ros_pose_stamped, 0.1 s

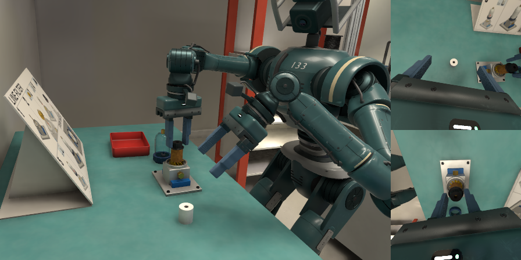R 496 67 122, 0 0 -100, 98 19 0, 39. L 495 259 151, 67 -15 -73, -22 -98 0, 110. Base. Camera 778 801 405, -39 -87 -30, -92 39 6
right_pose: {position: {x: 0.4962, y: 0.0674, z: 0.1216}, orientation: {x: 0.636, y: 0.771, z: 0.000, w: 0.002}}
right_gripper: {position: 0.0388}
left_pose: {position: {x: 0.4947, y: 0.2589, z: 0.1507}, orientation: {x: 0.924, y: -0.102, z: 0.367, w: 0.042}}
left_gripper: {position: 0.1100}
base: {forward: 0.0000, left: 0.0000, turn_left: 0.000}

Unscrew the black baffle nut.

right_pose: {position: {x: 0.4962, y: 0.0673, z: 0.1219}, orientation: {x: 0.804, y: 0.595, z: -0.001, w: 0.001}}
left_pose: {position: {x: 0.4948, y: 0.2592, z: 0.1510}, orientation: {x: 0.924, y: -0.102, z: 0.367, w: 0.042}}
base: {forward: -0.0001, left: -0.0001, turn_left: 0.000}
